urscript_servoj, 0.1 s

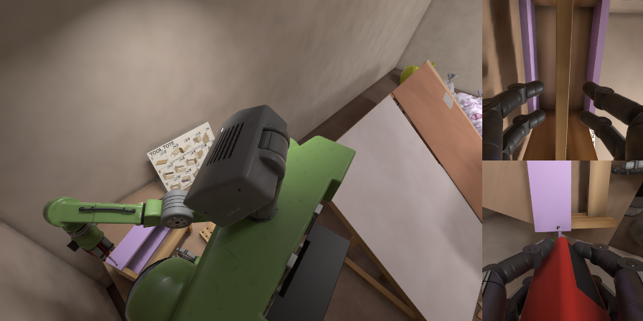R joints -43 48 35 24 55 -138 -94, 510 220 330, -4 3 -100, -98 -18 4, 17, tips 22 -15 145, 18 18 146, -18 15 145, -18 -17 145. L joints -78 -23 33 41 -56 -108 -16, 372 41 85, 98 19 0, 0 0 100, 40, tips 19 28 147, 18 -28 146, -18 -28 147, -18 28 147. Torso joints 836. Base. Camera -54 210 1158, 36 -57 -74, -82 -56 3
servoj([-0.7514, 0.8422, 0.6119, 0.4160, 0.9611, -2.4013, -1.6478]) # right
rq_move(220) # right
set_thumb([0.022, -0.015, 0.145]) # right
set_index([0.018, 0.018, 0.146]) # right
set_middle([-0.018, 0.015, 0.145]) # right
set_ring([-0.018, -0.017, 0.145]) # right
servoj([-1.3603, -0.4064, 0.5693, 0.7178, -0.9832, -1.8865, -0.2778]) # left
rq_move(174) # left
set_thumb([0.019, 0.028, 0.147]) # left
set_index([0.018, -0.028, 0.146]) # left
set_middle([-0.018, -0.028, 0.147]) # left
set_ring([-0.018, 0.028, 0.147]) # left
set_torso([0.836])
set_base([0.000, 0.000, 0.0000])

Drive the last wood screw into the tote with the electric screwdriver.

servoj([-0.7521, 0.8381, 0.6197, 0.4148, 0.9644, -2.4064, -1.6435]) # right
rq_move(250) # right
set_thumb([0.018, 0.017, 0.126]) # right
set_index([0.018, -0.032, 0.110]) # right
set_middle([-0.018, -0.031, 0.109]) # right
set_ring([-0.018, 0.030, 0.110]) # right
servoj([-1.3613, -0.4060, 0.5689, 0.7175, -0.9822, -1.8878, -0.2769]) # left
rq_move(173) # left
set_index([0.018, -0.028, 0.147]) # left
